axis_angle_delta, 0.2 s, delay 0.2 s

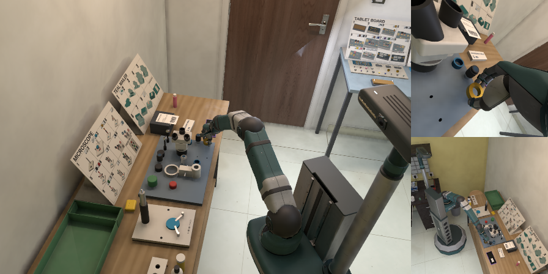R 62 -725 70, 0 0 -100, -2 -100 0, 36, tips 15 20 124, 24 72 125, 7 72 125. Base. Camera 571 571 1321, -27 -70 -66, -94 33 4

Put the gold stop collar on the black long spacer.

position: 4.4 4.5 9.2; rotation: -0.25 0.19 0.95 5.4; gripper: 2.2; thumb: 0.2 1.8 -0.4; index: -0.1 -0.9 -0.2; middle: 0.0 -1.0 -0.3
